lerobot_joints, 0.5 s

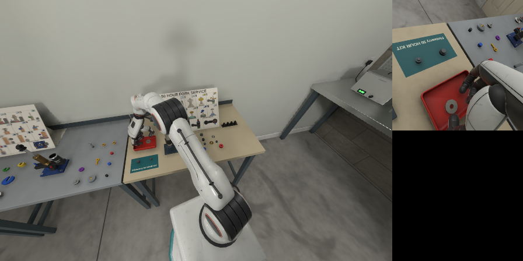R joints -15 51 67 1 76 -124, 684 225 790, 9 -28 -96, -29 91 -29, 33, tips 23 31 157, 22 109 160, 9 62 105, -14 57 93, -30 55 84. Torso joints 455. Base. Head -23 48. Camera 16 127 1520, 62 -26 -74, -39 -92 0
{"j1.pos": -15.3, "j2.pos": 51.0, "j3.pos": 66.8, "j4.pos": 1.0, "j5.pos": 75.9, "j6.pos": -124.1, "grip.pos": 24, "thumb_x.pos": 22.6, "thumb_y.pos": 30.8, "thumb_z.pos": 157.0, "index_x.pos": 21.7, "index_y.pos": 108.7, "index_z.pos": 160.2, "middle_x.pos": 8.6, "middle_y.pos": 61.8, "middle_z.pos": 105.3, "ring_x.pos": -14.2, "ring_y.pos": 57.4, "ring_z.pos": 93.2, "little_x.pos": -30.2, "little_y.pos": 55.3, "little_z.pos": 84.2, "t1.pos": 454.8, "forward.pos": 0.0, "left.pos": 0.0, "turn_left.pos": 0.0, "pan.pos": -22.8, "tilt.pos": 47.5}

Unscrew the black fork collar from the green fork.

{"j1.pos": -11.8, "j2.pos": 38.1, "j3.pos": 72.7, "j4.pos": 1.9, "j5.pos": 80.0, "j6.pos": -115.1, "grip.pos": 22, "thumb_x.pos": 23.3, "thumb_y.pos": 30.3, "thumb_z.pos": 156.2, "index_x.pos": 22.7, "index_y.pos": 103.2, "index_z.pos": 158.7, "middle_x.pos": 8.5, "middle_y.pos": 61.7, "middle_z.pos": 105.1, "ring_x.pos": -14.3, "ring_y.pos": 57.0, "ring_z.pos": 93.7, "little_x.pos": -29.8, "little_y.pos": 55.0, "little_z.pos": 83.8, "t1.pos": 455.0, "forward.pos": 0.0, "left.pos": 0.0, "turn_left.pos": 0.0, "pan.pos": -22.8, "tilt.pos": 47.5}
